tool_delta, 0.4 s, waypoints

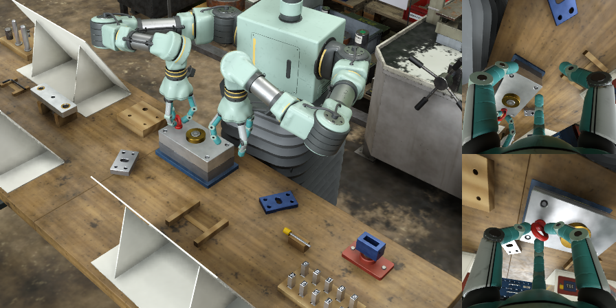R -152 1123 1550, -2 100 -2, 56 0 -83, 24, tips 0 -23 146, 17 9 145, -15 9 145. L 19 1079 1387, 0 100 0, 35 0 -94, 76, tips 0 46 147, 40 -23 147, -40 -23 147. Camera 1243, 0 63 78, 100 -1 0

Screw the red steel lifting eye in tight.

R505501499500500500529t500489501i514509501m486508502 L502499500500500500499t500500500i500499500m500500500
